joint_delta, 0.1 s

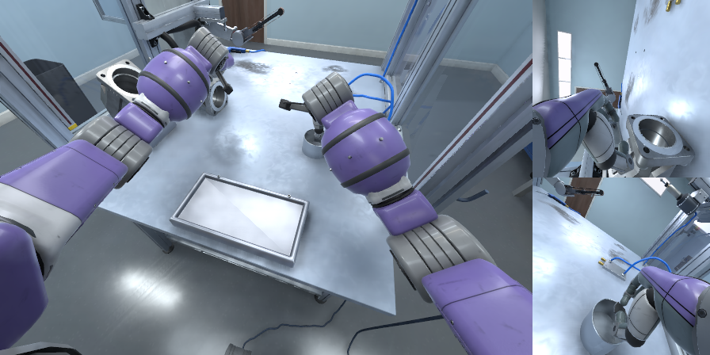R joints 76 -1 -46 78 -1 -84 50, 646 34 72, 20 -2 -98, 97 -10 20, 5, tips 17 32 107, 18 59 108, 6 45 65, -10 42 57. L joints 82 34 -36 66 9 -59 -8, 732 405 134, 27 67 -69, -96 23 -15, 23, tips 16 -21 107, 17 -73 108, 6 -43 74, -10 -40 66. Torso joints 450. Camera 151 25 430, 60 21 -77, 33 -94 0

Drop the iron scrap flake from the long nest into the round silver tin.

R500500500500500500500501t500499500i500501500m500500500r500500500 L500500500500500500500499t500500500i500499500m500500500r500500500
